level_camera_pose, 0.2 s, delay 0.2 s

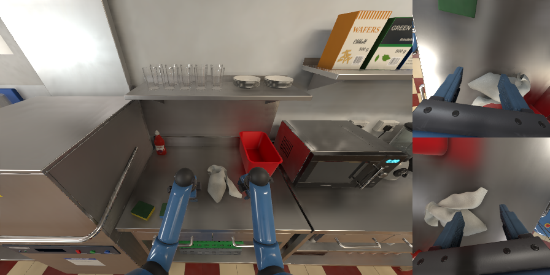R 197 637 430, -2 93 37, 34 35 -87, 66. L -59 646 421, 11 94 32, -2 -32 95, 66. Camera 774, 0 57 82, 100 0 0
R549659357498593537534535413066 L485661355511594532498468595066

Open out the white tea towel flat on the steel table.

R550669364493597521538522410058 L501670360511598517496483598063
